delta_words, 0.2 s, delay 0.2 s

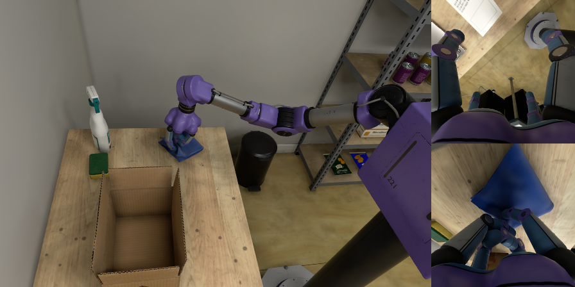R -32 903 811, -13 99 -11, 67 0 -74, 0, tips 0 23 142, 9 0 178, 0 -25 101, -15 0 181. L 352 642 -31, 0 100 0, -21 0 98, 195, tips 0 110 179, 110 0 179, 0 -110 179, -110 0 179. Camera 940, 10 73 68, 99 -13 0

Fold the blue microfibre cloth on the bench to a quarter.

R left 1 down 7 away 1 tipaway 0 open 1t500505494i496500498m500500508r508500496 L right 0
